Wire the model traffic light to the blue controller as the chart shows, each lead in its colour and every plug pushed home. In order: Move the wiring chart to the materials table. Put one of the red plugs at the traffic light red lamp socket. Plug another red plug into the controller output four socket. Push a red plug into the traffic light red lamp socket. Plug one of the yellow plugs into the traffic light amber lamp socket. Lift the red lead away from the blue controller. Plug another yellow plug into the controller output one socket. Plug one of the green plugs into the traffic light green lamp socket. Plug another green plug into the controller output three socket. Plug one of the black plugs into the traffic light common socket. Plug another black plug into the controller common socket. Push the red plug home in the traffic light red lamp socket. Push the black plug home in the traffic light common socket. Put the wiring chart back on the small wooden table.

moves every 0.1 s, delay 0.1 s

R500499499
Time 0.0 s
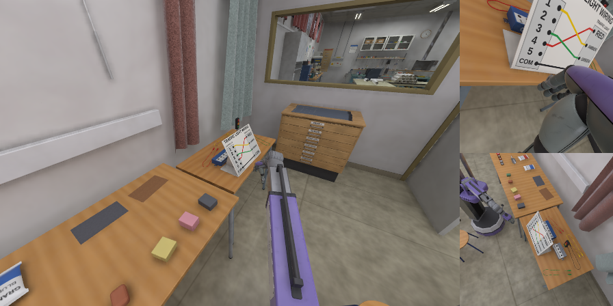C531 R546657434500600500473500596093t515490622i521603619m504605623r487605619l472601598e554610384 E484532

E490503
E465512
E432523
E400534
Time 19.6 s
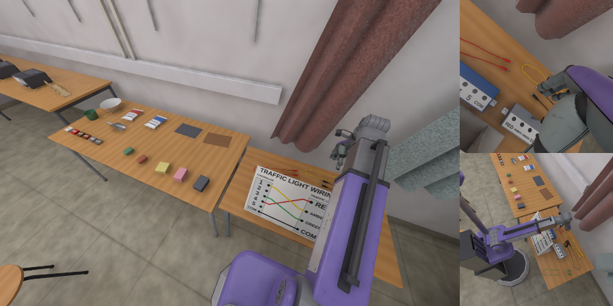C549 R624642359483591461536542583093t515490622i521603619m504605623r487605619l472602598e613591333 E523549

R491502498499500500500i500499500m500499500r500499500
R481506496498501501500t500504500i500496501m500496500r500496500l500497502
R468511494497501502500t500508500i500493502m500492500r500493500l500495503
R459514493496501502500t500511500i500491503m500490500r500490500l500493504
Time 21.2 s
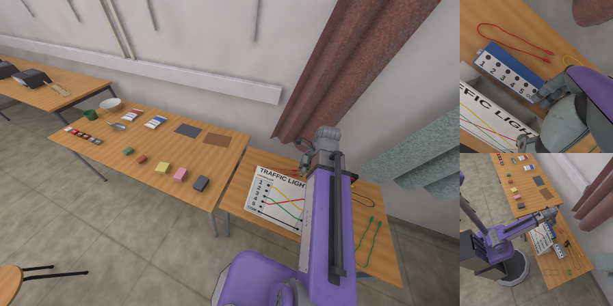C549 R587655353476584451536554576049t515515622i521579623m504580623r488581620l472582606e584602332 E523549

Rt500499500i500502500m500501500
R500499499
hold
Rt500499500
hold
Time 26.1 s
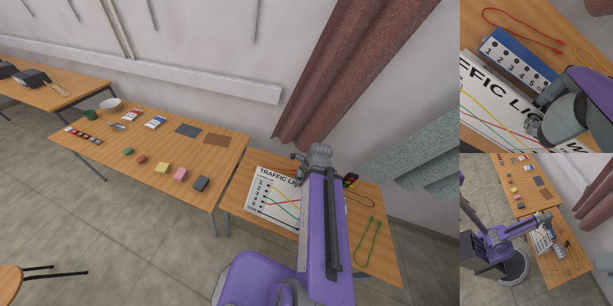C549 R583670346476584451536554576004t515538622i521559622m504555623r487554620l472556607e580614324 E523549

Rt501506497i500499500m500498498r500499500
Rt502516492i499493498m500495496r500498499
Rt503523487i499488497m501490495r501496499
Ri499489496r501495498l501499500
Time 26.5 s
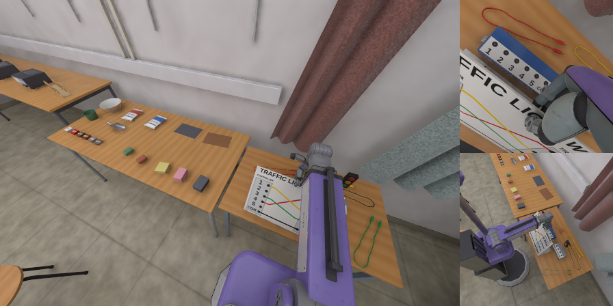C549 R583670346476584451536554576000t515541621i521558622m504556623r487556620l472555607e580614324 E523549

Rt503521489m501488495l501498499
Rt503522489i500490497m500488495l500499500
hold
Rl500504501
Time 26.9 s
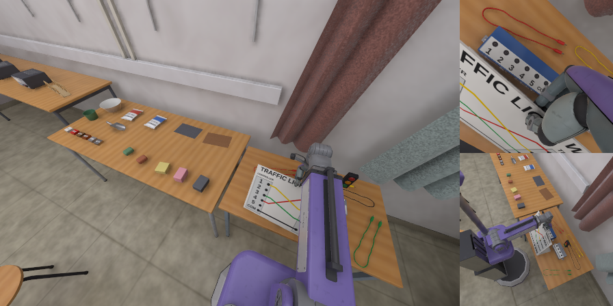C549 R583670345476584451536554576000t515543621i520556621m504555623r488554619l473553607e580614324 E523549

Rl500499500
hold
Rr500497499l500499500
Rl500499500
hold
R500498499
R500497499
hold
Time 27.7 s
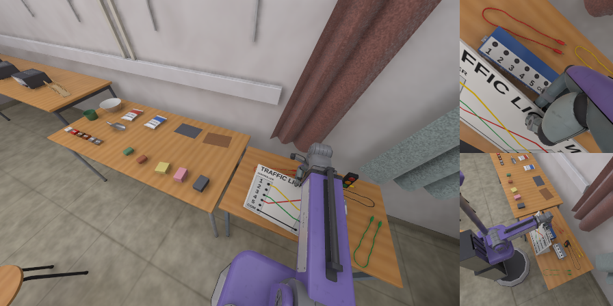C549 R583670345476584451536554576000t515542621i521555621m503554623r488554619l472553607e580614324 E523549

R501497499
R501497499t502522489m502488494l500499500
R500496499
R500497499
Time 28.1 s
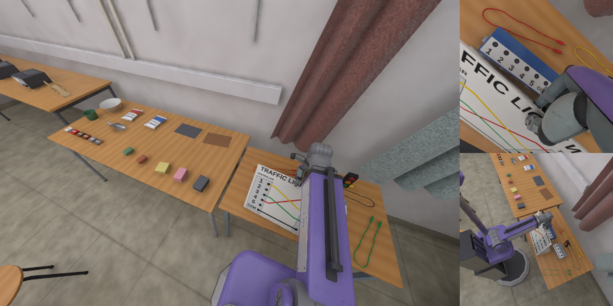C549 R583669345476584451536554576000t515542621i521555621m504554623r488554619l472553607e580613323 E523549

hold
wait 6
R502499499
B500501501
R503499499 B500503501
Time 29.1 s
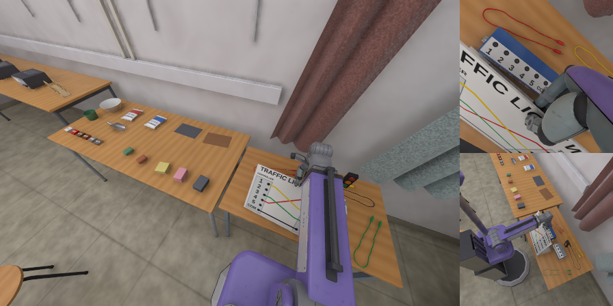C549 R583669345476584451536554576000t516542621i521555621m506554623r488553619l472552607e580613323 E523549

R503498499 B499504500
R504498499 B499504500
R506498498 B499504500
R507499498 B499505500
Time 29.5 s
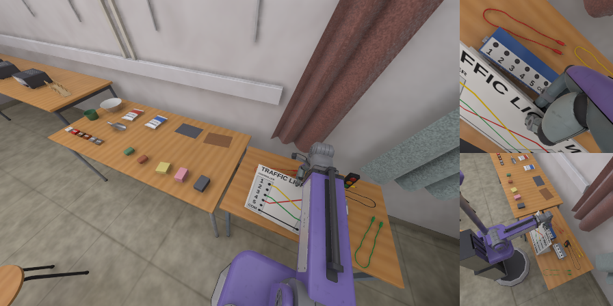C549 R584672347475584452538554575000t516542621i521555621m506554623r488553619l472552607e581616326 E523549

R508499497 B499506500
R508499497 B499507500
R509499497 B499508500
R509499498 B499509500
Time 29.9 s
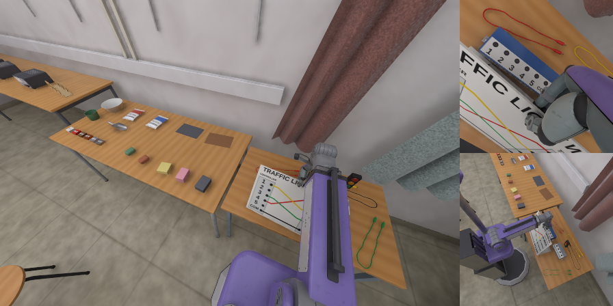C549 R589671345476584451537554575000t516542621i521555621m506554623r488553619l472552607e585615323 E523549

R510498497 B498510500
R511498497 B498510500
R512498496 B498511500
R513499497t502522489i499492497m499487493 B498511500
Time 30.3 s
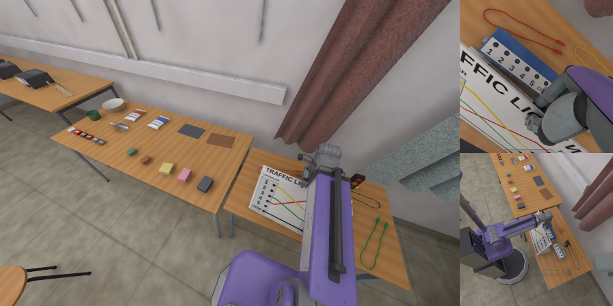C548 R589668346476584451536554576000t516542621i521555621m506554623r488553619l472552607e585612324 E523549

R513499497 B498512500
R514499496 B498513500
R514499496 B498513500
R515499496m503489494l500501500 B498513500
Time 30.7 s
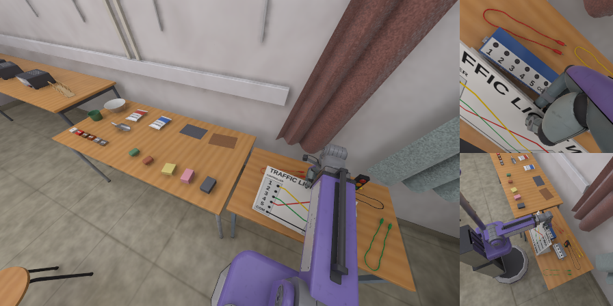C549 R595666344476584451536554576000t515542621i520555621m501554623r488553619l472552607e590611324 E523549

R516499495 B498514500
R516499495 B497515500
R516498496 B497515500
R517498495 B497516500
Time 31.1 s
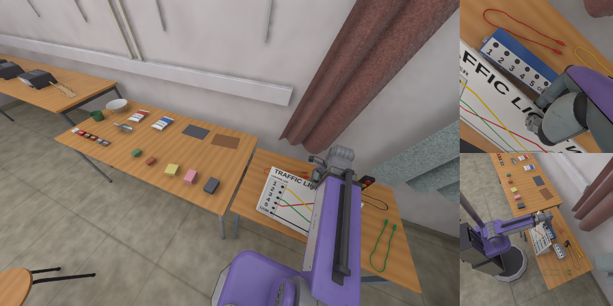C549 R605669344477584451535554576000t515542621i520555621m502553623r488553619l472553607e599614323 E523549

R518499495 B498516500
R518499495 B497517500
R519499496m503488493l500499500 B497517500
R518498495 B497517500
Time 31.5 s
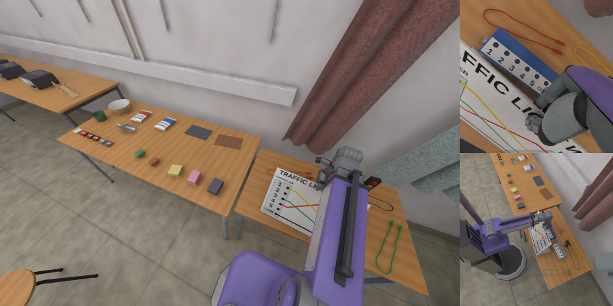C549 R609668342476584451536554576000t515542621i520555621m502554623r488553619l472553607e601613323 E523549

R519499495 B497517500
R519499495 B497518500
R519499495 B497518500
R518499495 B497517500
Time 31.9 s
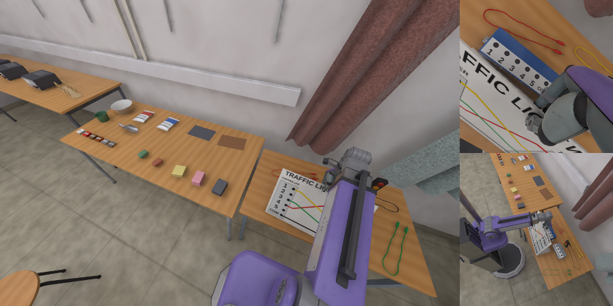C549 R616670339476584451536554576000t515542621i520555621m502553623r488553619l472552607e608615320 E523549

R519499494 B497517500
R519499494 B497518500
R520499495 B497518500
R519498495t502521489m503487493 B497518500
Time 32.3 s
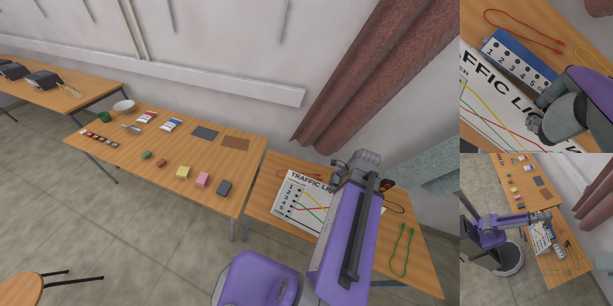C548 R619663340476584451536554576000t515542621i520555621m502553623r488553619l472552607e609607321 E523549

R519498495 B497517500
R519499495 B497517500
R518499495 B498517500
R518499495 B498518500
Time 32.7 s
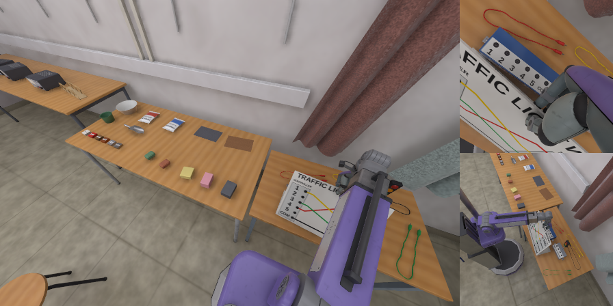C548 R631666337476584451536554576000t515542621i520555621m501553623r488553619l472552607e621610319 E523549

R518499496 B497517500
R518499495 B497516500
R518499494 B497516500
R517499495 B497516500
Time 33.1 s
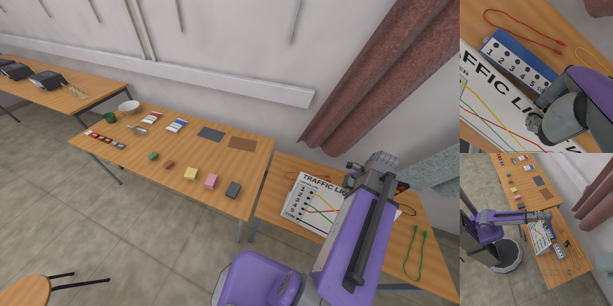C549 R638666334476584451536554576000t515542621i520555621m501553623r488553619l472552607e626611318 E523549

R516498496 B497516500
R516498496 B498515500
R516499496t501521489m504486492 B498515500
R516499496 B498515500
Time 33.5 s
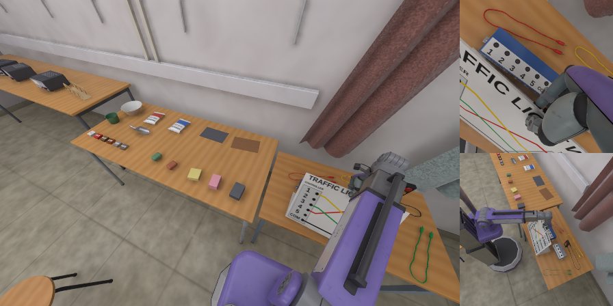C548 R646666333476584451536554576000t515542621i520555621m501553623r488553619l472552607e634610317 E523549

R515499496 B497514500
R514498496 B497513500
R513499496 B498512500
R512499496 B498512500
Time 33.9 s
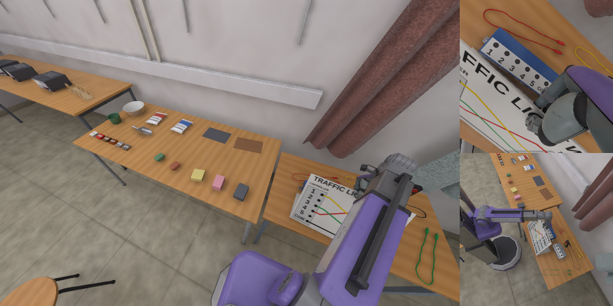C549 R646668331477584451535554576000t514542621i520555621m502553623r488553619l472552607e633613316 E523549

R513499497 B498512500
R511498496 B498511500
R510498497 B499510500
R510499497 B499509500
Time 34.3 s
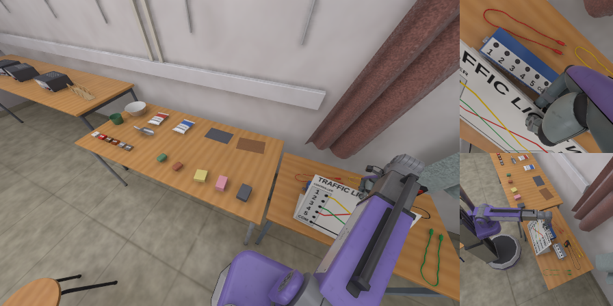C548 R655666332476584451536554576000t514542621i520555621m502553623r488553619l472552607e641610317 E523549

R510499498 B499508500
R509499497 B498508500
R508498497 B498507500
R506498498 B499506500
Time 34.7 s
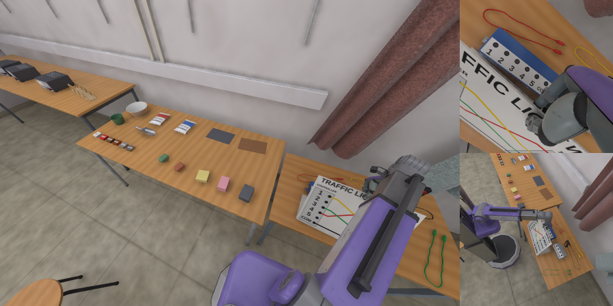C548 R656667333476584451536554576000t514541621i520555621m502553623r488553619l472552607e642611319 E523549

R506499498 B499506500
R505499499 B499505500
R503498498 B499504500
R503498498 B500503500
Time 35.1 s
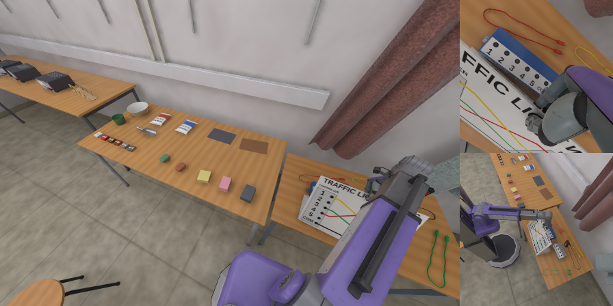C548 R660666330476584451536554576000t514541621i520555621m502553623r488553619l472552607e646610316 E523549

R503499499 B500502500
B500501500
R501499499
hold
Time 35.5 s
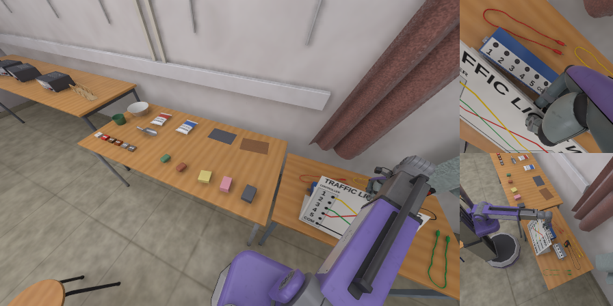C548 R661666330476584451536554576000t514541621i520555621m502553623r488553619l472552607e647610315 E523549

hold
hold
R499498497501500500500t502525487i500489496m503484491
R497497495502500499500t503530483i500486495m503483490
R496495491504500498500t503531482r500497499
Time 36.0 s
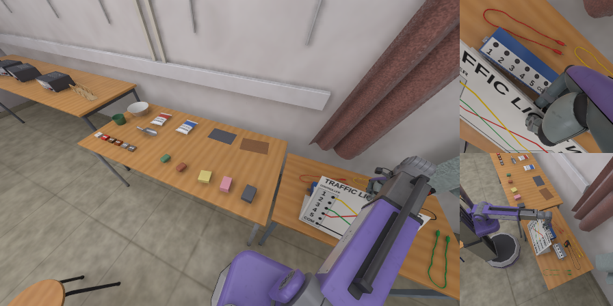C548 R661666329476584452536554576000t515542621i520555621m503553623r488553619l472552607e647610315 E523549

R494494489504500497500t503532482i499485494m502482491l501498500
R494492487505500497500i499485494
R494492488505500498500
R494492487505501498500
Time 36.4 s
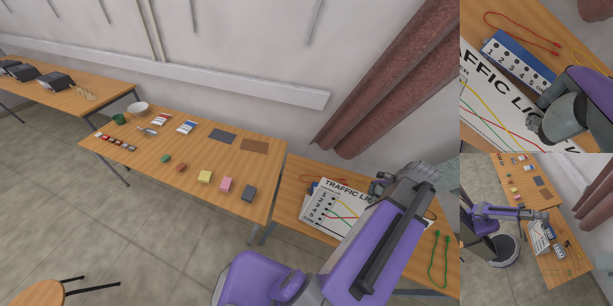C548 R659664325480588457537548580000t515542621i519554621m504553623r487552619l473551606e643608309 E523549

R494493487505501498500
R494494487505500497500
R494494488505500497500
R494495487505500498500
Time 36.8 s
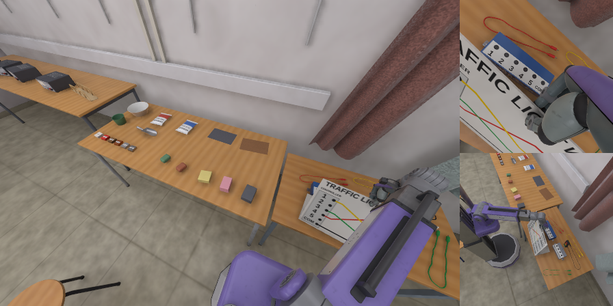C548 R657662321482591463539541583000t515542622i521555621m504553623r487552619l473550606e639607301 E523549

R494495487505500498500
R494495487505500498500
R494494488504500498500
R495491490503500498500
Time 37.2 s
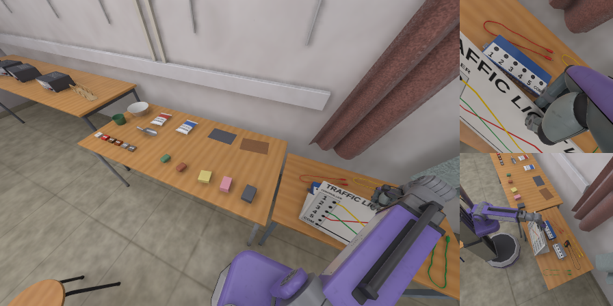C548 R655660316485594469540534585000t515542622i521555621m504553623r487552618l473550606e634606293 E523549

R497487493503500499500
R499484497
R500483499
R500482500
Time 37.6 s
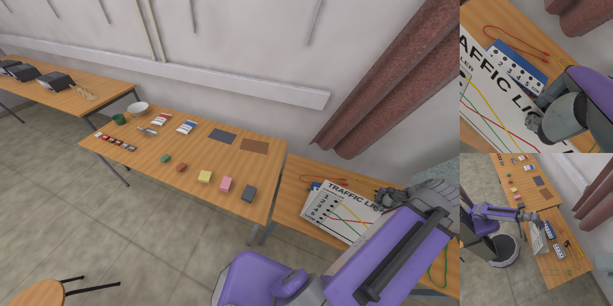C548 R654656314486595473540531586000t516542622i521555621m504552623r488551618l473550606e632604289 E523549

R500481499
R500482499
R500482499
R500482500
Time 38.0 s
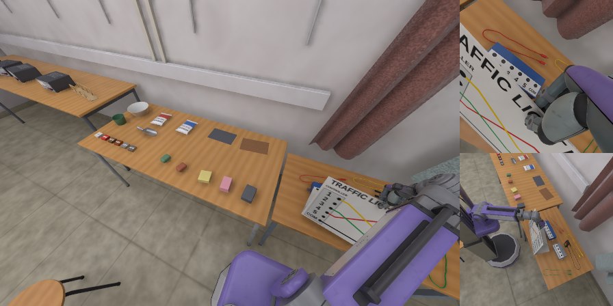C548 R654649314486595473540531586000t516542622i521555621m504552623r488551618l473550606e632598289 E523549

R500482500
R499484500
R499488499
hold
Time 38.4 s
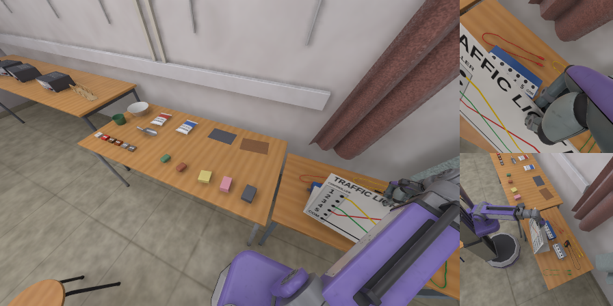C548 R654643314486595473540531586000t516542622i521555621m504552623r488551618l473550606e632593289 E523549

R500497500t501532481m501483489r501498499
hold
hold
hold
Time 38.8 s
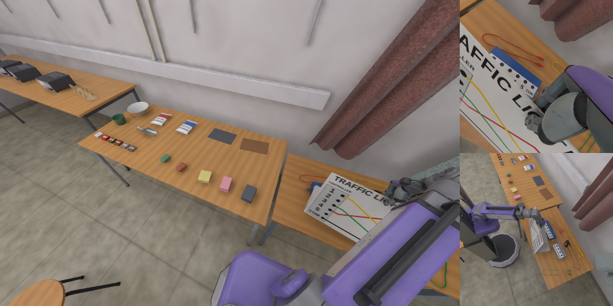C548 R654642314486595472540531586000t516542622i521555621m504552623r488550618l473550606e633592289 E523549

hold
hold
R496498504
R491497510
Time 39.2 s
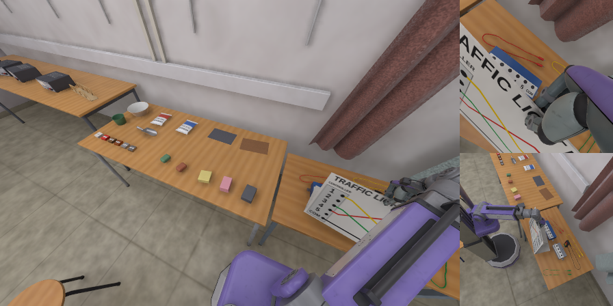C548 R654642314486595472540531586000t516542622i521555621m504552623r488550618l473550606e633592289 E523549

R484496518
R480496523500499499500
R478495526
R478495526500498500500
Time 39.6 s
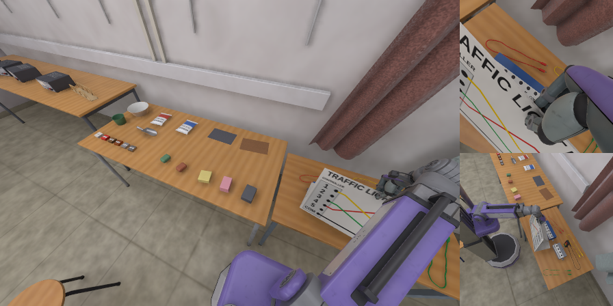C548 R648641321487595472540531586000t516542622i521555621m504552623r488550618l473550606e628591294 E523549

R478495526
R477496526
R477495526500499500500
R477495526
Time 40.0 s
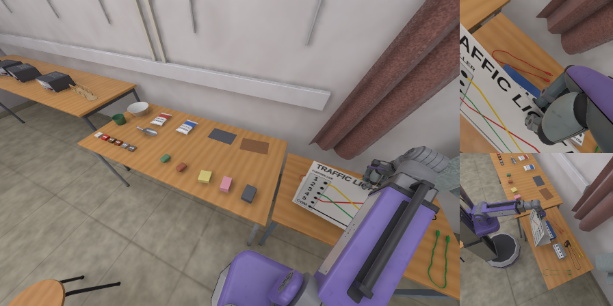C548 R639640332488595472539531587000t516542622i521555621m504552623r488550618l473550606e621590303 E523549

R476496525501499501500
R476498524501499501500
R476499523
R476499524500498500500
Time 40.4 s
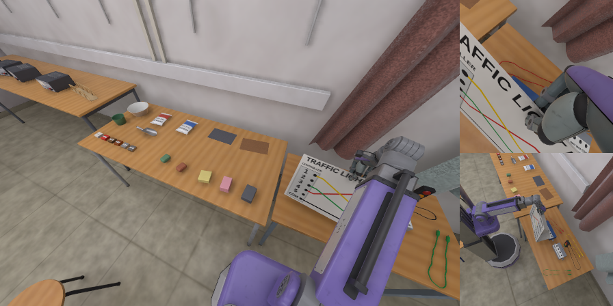C548 R630639341488595472537531587000t516542622i521555621m504552623r488550618l473550606e615589310 E523549

R475499523
R475498523m501483490r499500500
R474498523501499500500
R475498524
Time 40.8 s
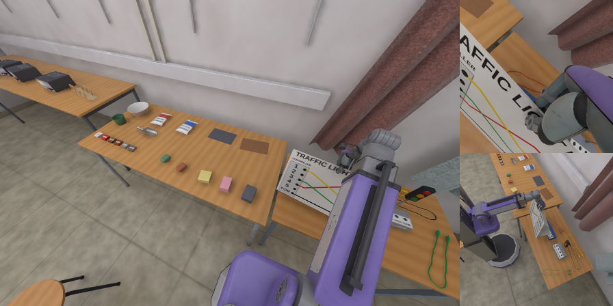C548 R621639351488595471536531588000t515542622i521555621m504552623r488550618l473550606e607589318 E523549

R475499523500498500500
R475499523
R474499523500499501500
R474498523501499501500
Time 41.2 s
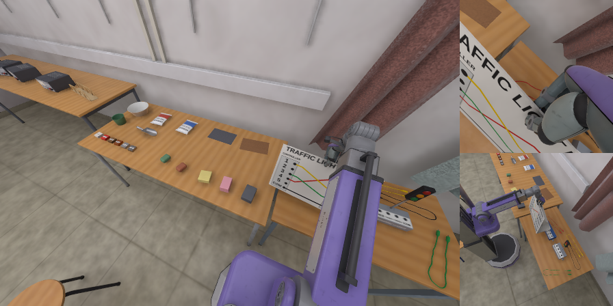C548 R611639360489595471534531589000t515542622i521555621m504552623r487550618l473550606e600589326 E523549

R474499522
R473499521500499500500
R473500520500498500500
R473500519
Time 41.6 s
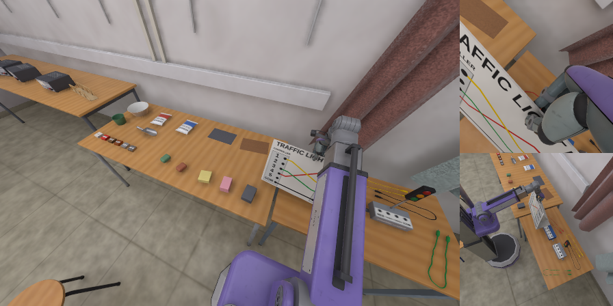C548 R600639369489595471533531589000t515542622i521555621m504552623r487550618l473550606e592589334 E523549

R473500518t500532482r501499500
R473500519501499501500
R473499519501498501500
R473499519
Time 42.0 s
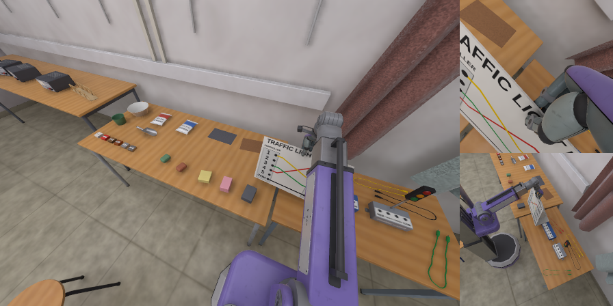C548 R590640377490595471531531590000t515542622i521555621m504552623r488550618l473550606e583590341 E523549

R472499519500499500500
R471499519500499500500
R472499519500498500500
R472498519
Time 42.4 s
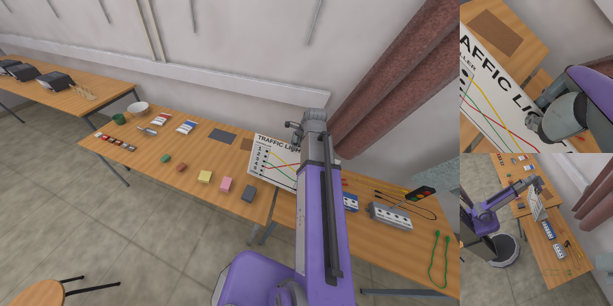C548 R579640384490595471529531590000t515542622i521555621m504552623r488550618l473550606e575590348 E523549

R472499519
R472499519501499501500
R473499519
R472499519500498500500
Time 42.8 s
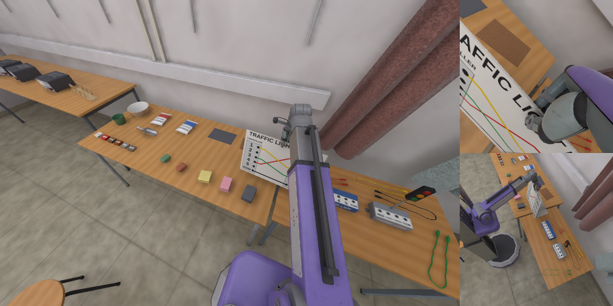C548 R568641392491595471528531591000t515542622i521555621m504552623r488550618l473550606e566590355 E523549

R472500518t500532481r500498499
R471502517
R470503515
R471503515
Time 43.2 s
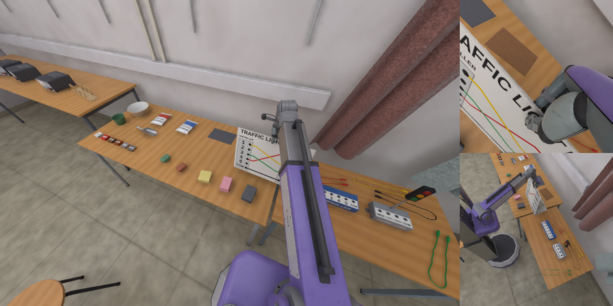C548 R556642400492595470527531591000t515542622i521555621m504552623r488550618l473550606e557590363 E523549

R471503515
R471502515
R470503515
R470504515
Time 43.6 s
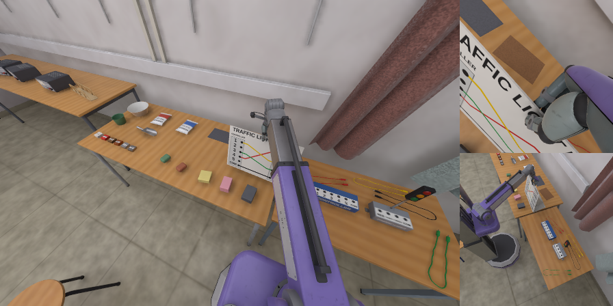C548 R545644406492595470527531591000t515542622i521555621m504552623r488550618l473550606e547591369 E523549

R472507514
R473510513
R476514511
R479518510
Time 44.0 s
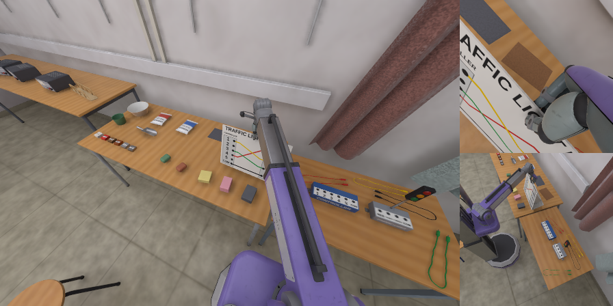C548 R534647412492595470527531591000t515542622i521555621m504552623r488550618l473550606e538594375 E523549

R486518506
R493515502
R499509500
R501503499
